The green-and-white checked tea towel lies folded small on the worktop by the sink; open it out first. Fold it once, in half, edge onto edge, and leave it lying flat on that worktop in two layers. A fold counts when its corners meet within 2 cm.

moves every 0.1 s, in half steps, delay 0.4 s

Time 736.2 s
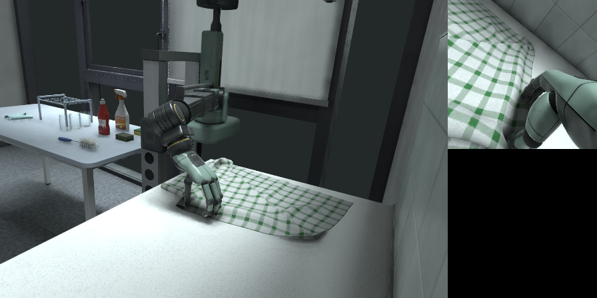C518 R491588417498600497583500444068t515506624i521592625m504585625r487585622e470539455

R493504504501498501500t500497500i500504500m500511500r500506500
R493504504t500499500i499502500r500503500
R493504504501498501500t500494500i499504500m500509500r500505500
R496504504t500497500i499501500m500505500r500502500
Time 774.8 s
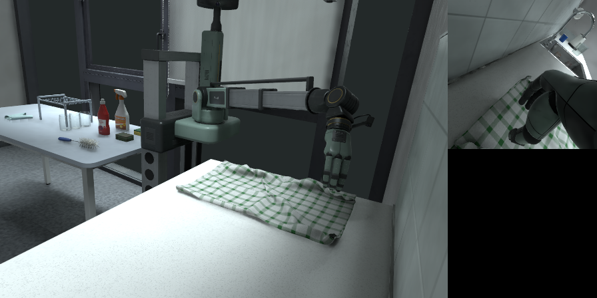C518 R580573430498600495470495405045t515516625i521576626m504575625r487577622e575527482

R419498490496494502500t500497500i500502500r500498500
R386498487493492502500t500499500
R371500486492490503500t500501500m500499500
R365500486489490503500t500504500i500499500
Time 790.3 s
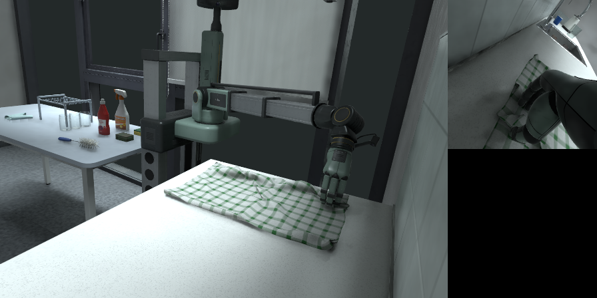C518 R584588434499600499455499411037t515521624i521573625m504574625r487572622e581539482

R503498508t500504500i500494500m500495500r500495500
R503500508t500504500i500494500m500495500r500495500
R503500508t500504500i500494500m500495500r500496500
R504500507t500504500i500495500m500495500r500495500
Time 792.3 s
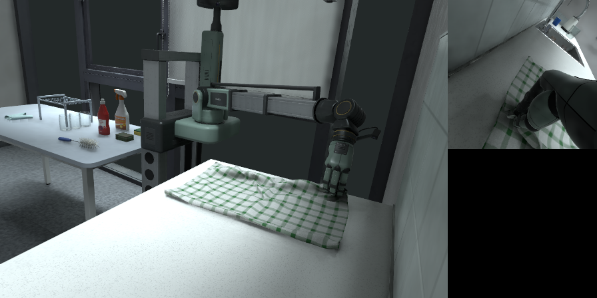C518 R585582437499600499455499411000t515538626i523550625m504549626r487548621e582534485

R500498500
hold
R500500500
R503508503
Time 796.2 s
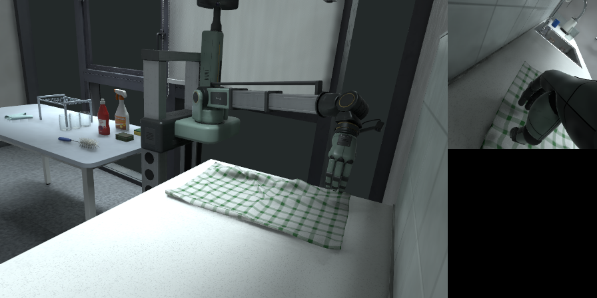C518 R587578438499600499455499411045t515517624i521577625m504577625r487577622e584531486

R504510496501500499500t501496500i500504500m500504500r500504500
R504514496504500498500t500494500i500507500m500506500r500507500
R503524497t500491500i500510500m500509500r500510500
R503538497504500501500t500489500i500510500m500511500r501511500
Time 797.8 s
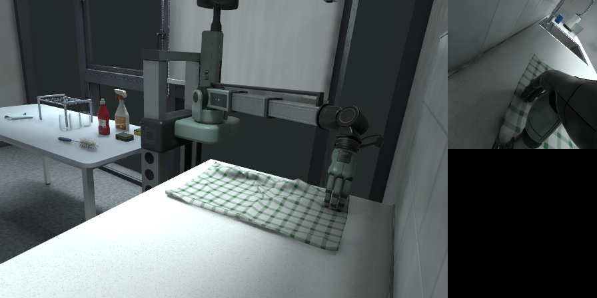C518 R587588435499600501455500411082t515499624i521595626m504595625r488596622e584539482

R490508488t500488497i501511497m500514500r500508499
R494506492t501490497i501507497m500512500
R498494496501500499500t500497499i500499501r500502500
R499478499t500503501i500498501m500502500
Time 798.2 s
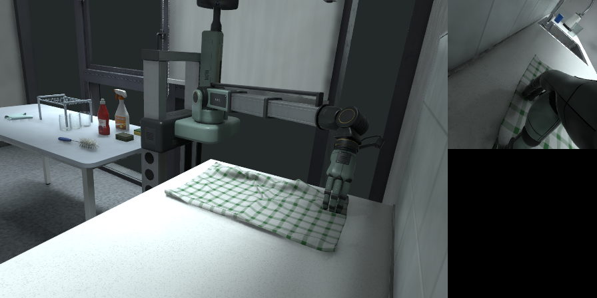C518 R585588432499600501454500411092t515494624i521601625m504600625r488600622e583539479

R496450504500500497500m500499500
R489426512498500496500t500506502i500497501m500494500r500498500
R461430530i500496501m500491500r500497500
R432450546499500499500t500506501i500499500m500494500r500499500
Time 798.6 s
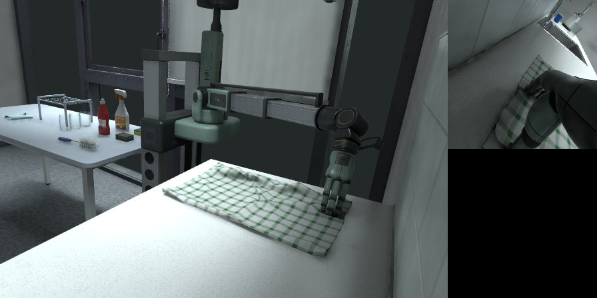C518 R584588431498600501454500411096t515484622i521608623m504613625r487607622e582539478

R406470557i500497501m500494501r500497500
R395480563499498501500t500504501i500495501m500494501r500496500
R389484563t500504500i500493500r500496500
R390486565499498501500t500505500i500495500m500496500r500496500
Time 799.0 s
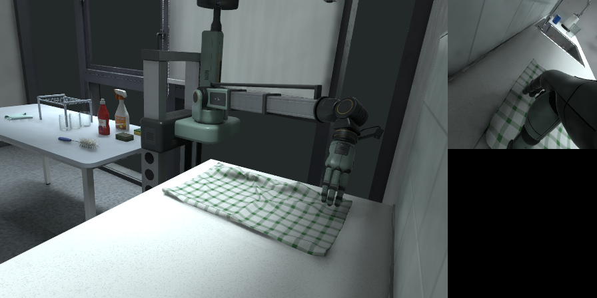C518 R580578434500600500454500411096t515491624i521603625m504605625r488604622e577531482

R389486563t500505500i500496500m500496500r500496500
R395486560497498500500i500497500m500496500r500496500
R422490545m500496500r500496500
R453494527499500501500t500505500i500499500m500500499
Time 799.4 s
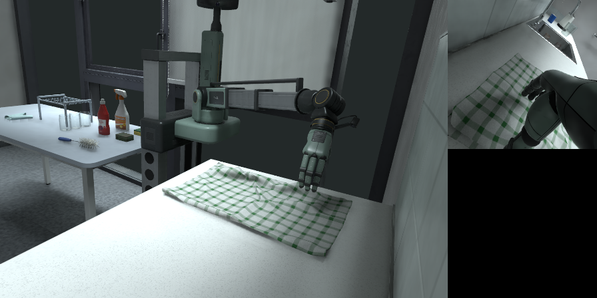C518 R566576442500600500455500411087t515496624i521597625m504600626r488600622e562529492

Rt500511501i500495501m500499500
Rt500499500i499500500m500498500
Ri500501500m500498500
hold
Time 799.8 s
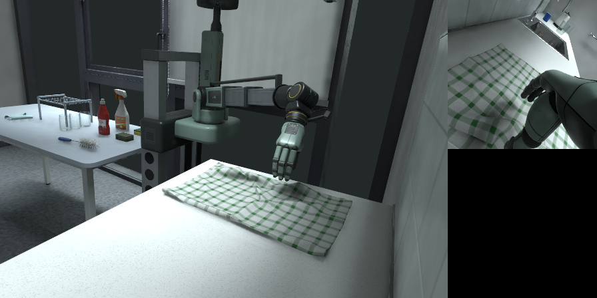C518 R551574451500600498456499410079t515500624i521593625m504595626r488595622e549528501

R500498503500498500500t500499500i500499500m500499500r500499500
R492498514500484500500t500503500i500499500r500498500
R481498526500470500500t500512500i500495500m500497500r500497500
R474500536500458500500t500501500i500499500
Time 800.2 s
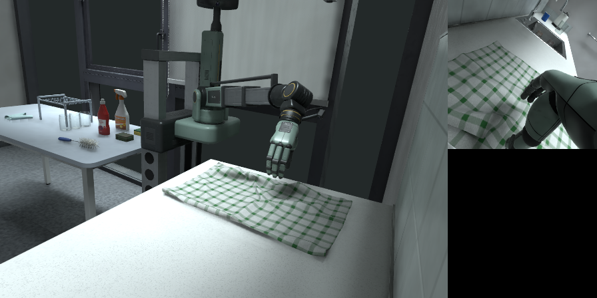C518 R549574452499600498455498411077t515501625i521593626m504593625r488594622e549528501

R470500541500452500500t500506500i500496500m500496500r500497500
R470500541500450500500t500497500i500499500m500498500
R469498539500450500500t500499500i500500499r500499500
R469498539501448499500i500500499m500499500r500499500
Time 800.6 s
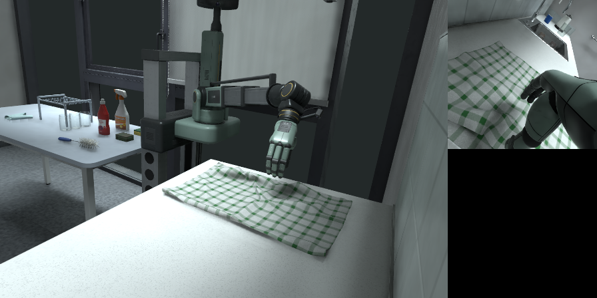C518 R547574454499600499463498407068t515508625i521589626m504591625r488592622e544528505

R470498538501448499500i500499500m500498500r500499500
R470498538501448499500t500502500i500497501r500498500
R472500536500450500500t500509500i500494501m500497500r500498500
R472500536500450500500t500501500i500499500m500499500
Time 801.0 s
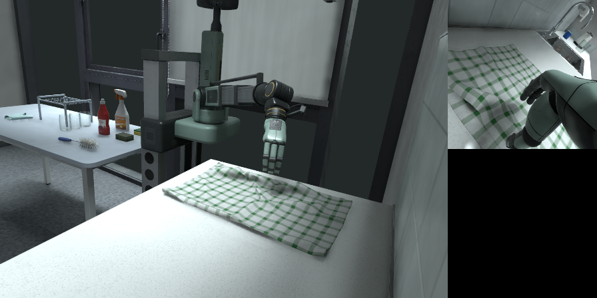C518 R543574460499600499489499401068t515506625i521588625m504589625r488590622e533528512

R473500535500450500500t500502500i500498500m500498500r500499500
R474500533501450499500t500497500i500502500m499500500
R473500532503450500500m499500500
R473500532503450500500m500501500
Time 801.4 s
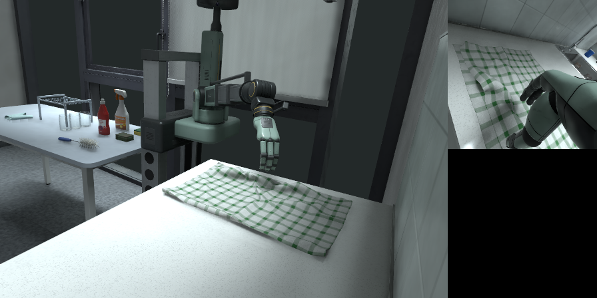C518 R538574466500600499516499401060t515511625i521584626m504586625r488588622e522528517

R473502532501448501500
R474502531500448500500
R476504529500448500500
R477504528500450500500
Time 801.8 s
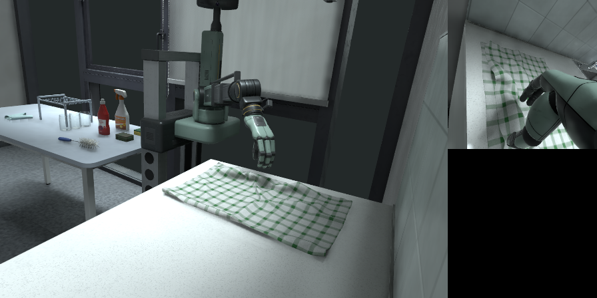C518 R534574471500600500541500409062t515509625i521586626m503586625r488587622e513528519

R475506526501450499500
R475508526501450501500
R475510526501450501500
R477510528501448501500
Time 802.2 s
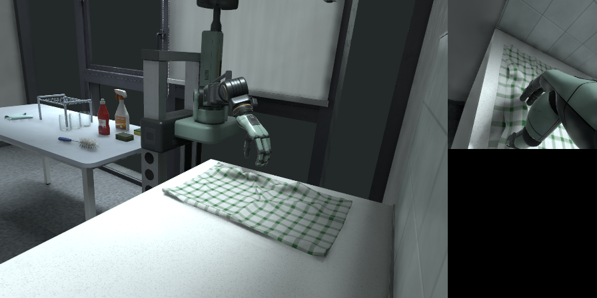C518 R530575476500600500565500424063t515508625i521586626m504586625r488587622e505529519

R478510526503448500500
R477510525503448500500
R478510523500450500500
R478512523500450500500
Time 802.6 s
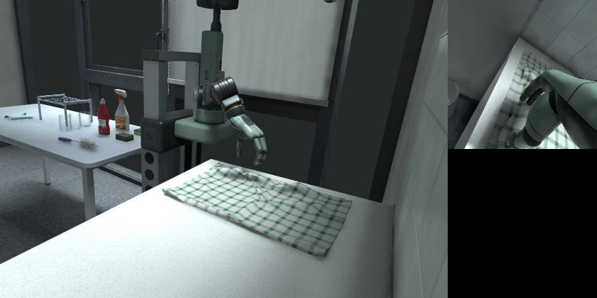C518 R526576480499600500583501444063t515508625i521586626m504586625r488587622e499530516

R480512522500452500500
R485508516501464501500
R492504509
hold
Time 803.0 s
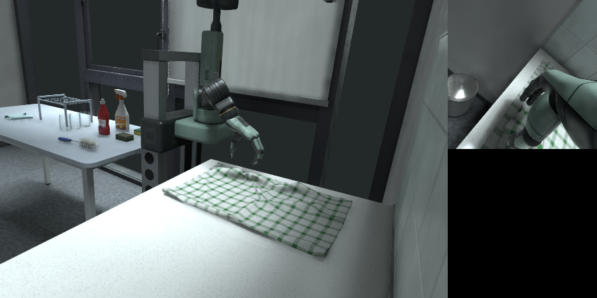C518 R522578484499600500595501468063t515508625i521586626m504586625r488587622e494531513

hold
hold
hold
hold
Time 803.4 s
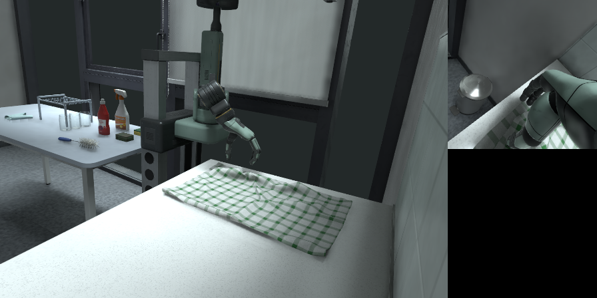C518 R520579486499600500599501486063t515508625i521586626m504586625r488587622e492532511

hold
R503500500
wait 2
R500524500500496500500
R499544501499494499500
R499556501497494500500
R499552501497498500500t500497500i500503500m500502500r500502500
R500536503497506500500
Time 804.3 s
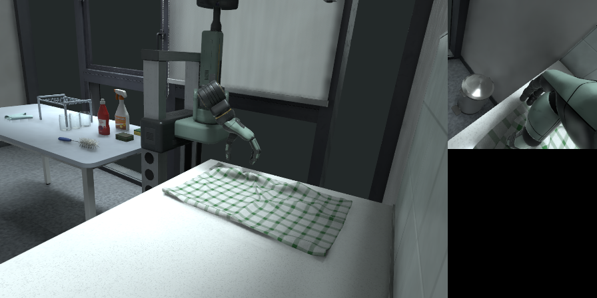C518 R520580486498600500599502487063t515508625i521586626m504586625r488587622e492533511

R499520504497512500500t500497500m500502500r500502500
R496508507500518500500t500496500i500503500m500503500r500503500
R496506507500520500500t501496499m500504500
R495506509501520501500t502493499i500504499m500506500r500504500
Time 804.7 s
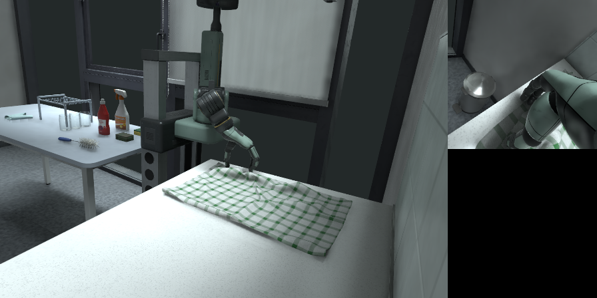C518 R520588486499600499599501488067t515506625i521588626m504588625r488589622e492540511

R495506509500518500500
R495506509501518501500t503491500i500505500m500508501r500505500
R495504509501518501500t503496500i500501500m500503501r500501500
R497506509501516501500t503494500i500502500m500506501r500503500
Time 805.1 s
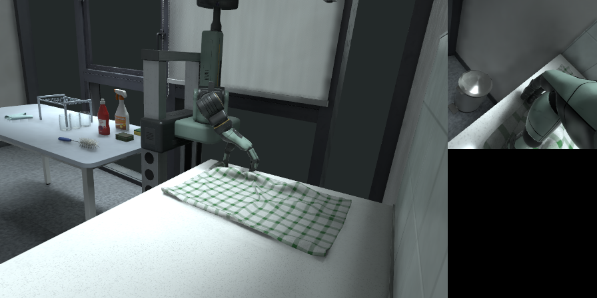C518 R519588487499600498598501479073t513503624i521591626m504592625r488592622e491540515

R497506509501516501500t502495500i500502500
R497506509501514501500t502492499i500506500m500508501r500505500
R495506509500514503500t502495499i500502500m500505501r500502500
R496506507500514503500t501494499i500504500m500508500r500504500
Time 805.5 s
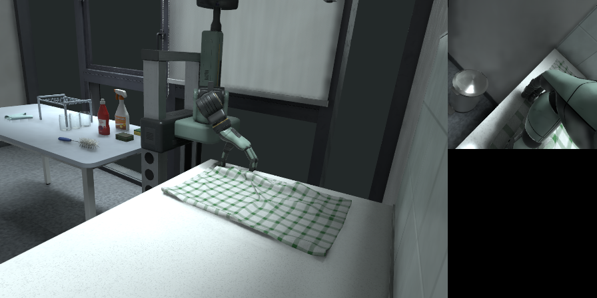C518 R518588489499600499595501470086t515496624i521595625m504598625r488596622e491540518

R496506507500512503500t499497500i500505500m500509500r500506500
Rt498500500
R500504503
R501494501503502503500
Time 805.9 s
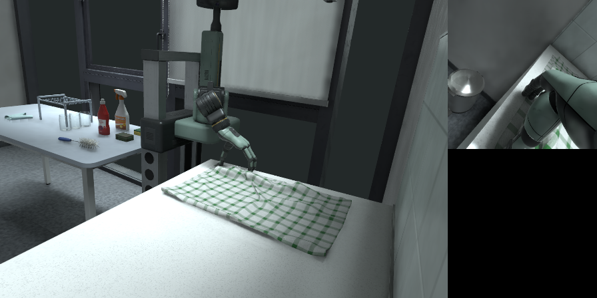C518 R517588490499600498593500464096t517489623i521600625m504603625r488600622e490540522

R501478501m500499500
R502448504504500501500m500497500
R500422508m500496500
R500430511503500500500m500496500
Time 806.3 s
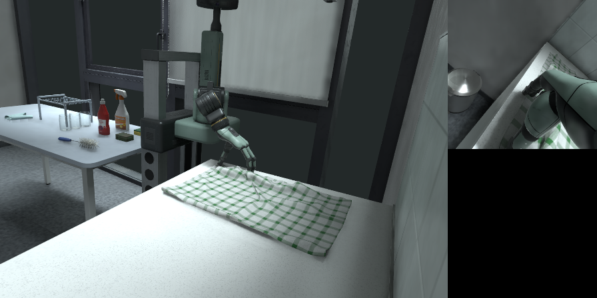C518 R517588491499600498592500460096t515489623i521602625m504611625r488605622e490540524

R500454508
hold
hold
hold
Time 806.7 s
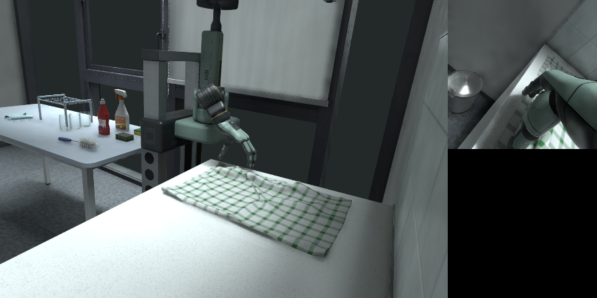C518 R516580492499600499592501460096t515489623i521602625m504606625r488605622e490533524

hold
R503506497501496499500t500503501i499500500m500497500r500499500
R504512493500490497500t500507502i500499500r500496500
R504518490500486497500t500520504i500492502m500494501r500495500
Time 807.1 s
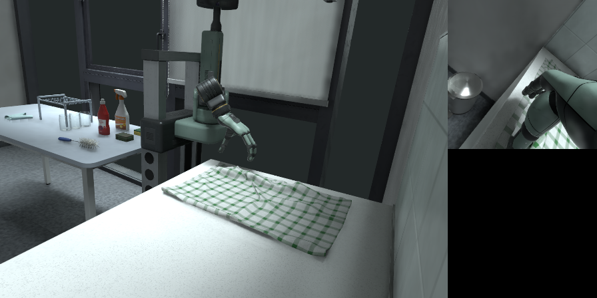C518 R516577492499600500592501460096t515489623i521602625m504605625r488605622e490531524

R504518490499484499500t500502500i500499500m500497500r500499500
R505518491500482500500t500498499i500498499m500495500r500498500
R505518491500482500500i500499499m500495500r500496500
R505518491500482500500t500498499i500497499m500495500
R504518490500482500500t500502499i500496500m500495500r500496500
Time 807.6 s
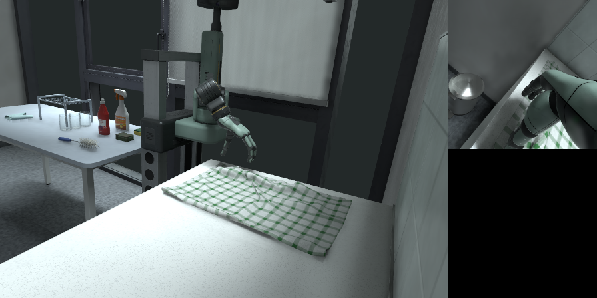C518 R517580491500600500594500466084t515500626i521598626m504600625r488601622e490533522

R504516493497482500500t500503500i500495500m500495500r500496500
R504514493497484500500t500505500i500495500m500495500r500495500
R504514496497488500500t500504500i500495500m500495500r500496500
R503514497t500504500i500496500r500496500
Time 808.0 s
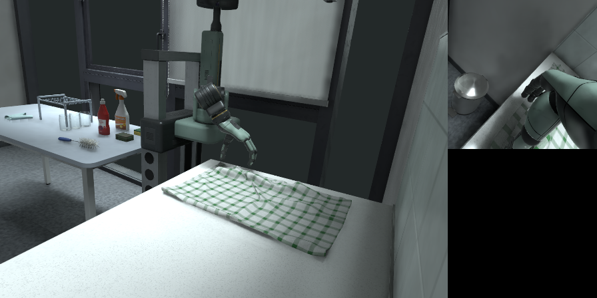C518 R517582490500600500597500475082t515497625i521595625m504594625r488597622e490535518

R501512499t500504500r500496500
R501512499t500504500
R501516499t500508500i500495500m500497500r500498500
R503522500t501511500i500492500m500496500
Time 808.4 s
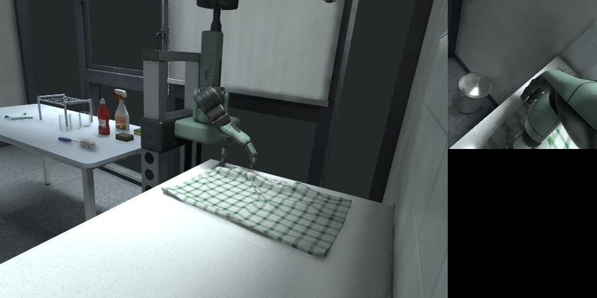C518 R518585489500600499598500482071t515503625i521588625m504588625r488591622e490537516

R500520503500506500500t500506500i500496500m500498500
R500512506500512500500t500499500i500502500m500501500
R499506507500516500500t500491500i500509500m500506500r500503500
R499506507500518500500t501496500i500502500m500499500r500497500
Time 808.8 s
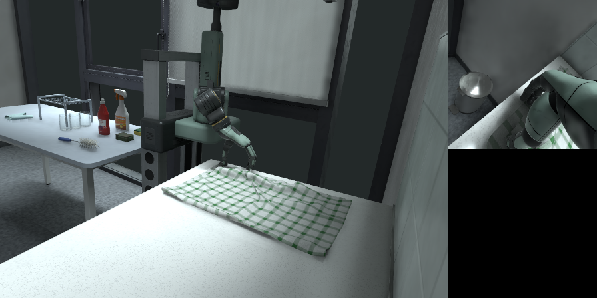C518 R518587489500600498598500482058t515511625i521583625m504585625r488588622e490539515

R497506509500518500500t502493500i500502500m500502500r499500500
R495506509500518500500t503494500
R495506509500518500500t504490500i500505500m500506500r500505500
R495506509500516500500t504493500i500501500m500503500r500501500
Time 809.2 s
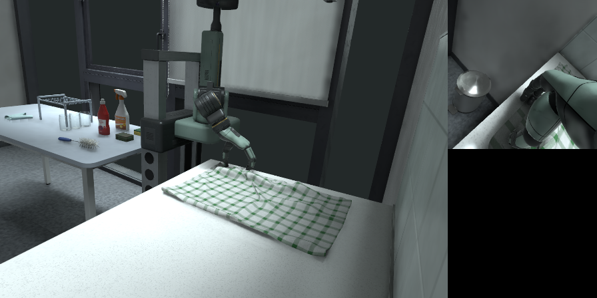C518 R518588489499600498597500476063t513509624i521587625m504587625r488589622e490540518

R497506509500516500500t504490500i500503500m500506501r500503500
R497506509500514500500r500501500
R497506509500514500500t505489499i500505500m499509500r500505500
R497506509500512500500t504488498i500507500m500513500r500507500
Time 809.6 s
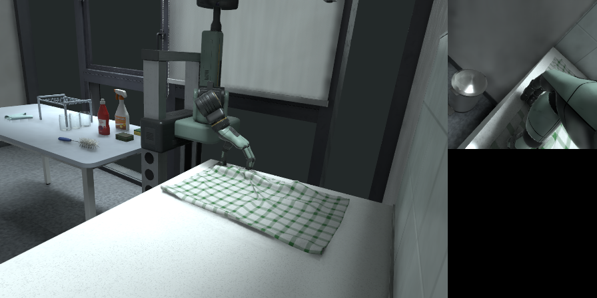C518 R517588491499600498594501467069t513505624i521590626m504588625r487590622e490540522

R497506506500510500500t504486498i500509500m500517500r500509500
R499506504t502489498m500517499
Rm500512499
Rt498504501
